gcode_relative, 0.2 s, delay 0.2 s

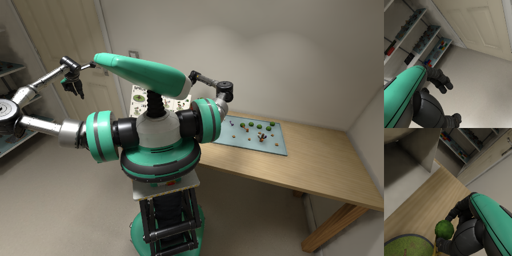R 631 -241 130, 0 -1 -100, 45 89 -1, 19, tips 16 23 124, 15 70 125, 7 44 65, -10 42 59, -22 41 53. L 475 368 331, 0 0 -100, -85 -53 0, 45, tips 15 -16 124, 24 -76 125, 6 -77 125, -10 -40 66, -21 -39 59. Base. Camera -538 44 835, 74 -24 -63, -28 -96 3

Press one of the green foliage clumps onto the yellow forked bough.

T1 G91 G1 X0.0 Y0.0 Z-2.3 A0.0 B0.0 C0.0 S4.1
T1 M100 (thumb) -0.7 3.7 -0.9
T1 M100 (index) 0.4 -4.0 -0.3
T1 M100 (middle) 0.0 0.5 -2.0
T1 M100 (ring) 0.1 0.4 -1.4
T1 M100 (little) -0.3 0.0 -0.9
T2 G91 G1 X0.0 Y0.0 Z0.0 A0.0 B0.0 C0.0 S45.5
